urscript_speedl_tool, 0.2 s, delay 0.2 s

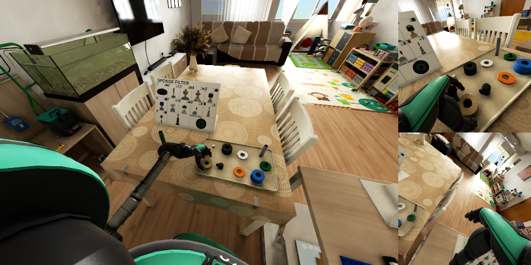R 487 138 166, 0 100 0, 39 0 92, 96, tips 15 -12 123, 21 106 124, 4 106 125, -13 107 122, -28 104 102. L 23 576 368, 39 90 -20, -48 2 -88, 48, tips 16 -4 124, 15 -90 125, 6 -44 74, -10 -40 66, -22 -39 60. Base. Head 23 42. Camera 613, -2 71 71, 100 2 0

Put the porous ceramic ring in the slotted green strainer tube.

speedl(in_tool([0.000, 0.000, 0.000, 0.00, 0.00, 0.00]), a=5) # right
rq_move(0) # right
set_thumb([0.000, 0.000, 0.000]) # right
set_index([0.000, 0.000, 0.000]) # right
set_middle([0.000, 0.000, 0.000]) # right
set_ring([0.000, 0.000, 0.000]) # right
set_little([0.000, 0.000, 0.000]) # right
speedl(in_tool([-0.003, 0.000, 0.003, 0.00, 0.00, 0.00]), a=5) # left
rq_move(171) # left
set_thumb([-0.005, -0.010, -0.002]) # left
set_index([0.000, 0.024, 0.000]) # left
set_middle([0.000, 0.000, 0.000]) # left
set_ring([0.000, 0.000, 0.000]) # left
set_little([0.000, 0.000, 0.000]) # left
set_base([0.000, 0.000, 0.00])
set_head([0.00, 0.00])
